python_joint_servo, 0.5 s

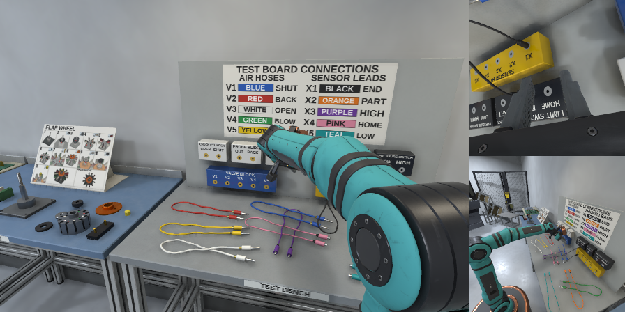R joints -16 -1 101 -46 51 68, 771 72 191, 66 -40 -64, 52 86 0, 32. Base. Camera -167 163 563, 93 14 -33, 14 -99 -1
arm.servo_j([-0.279, -0.016, 1.757, -0.807, 0.897, 1.182])
arm.gripper.move(0.032)
base.move(0.000, 0.000, 0.000)

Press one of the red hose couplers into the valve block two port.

arm.servo_j([-0.472, 0.132, 1.650, -0.899, 1.298, 1.623])
arm.gripper.move(0.029)
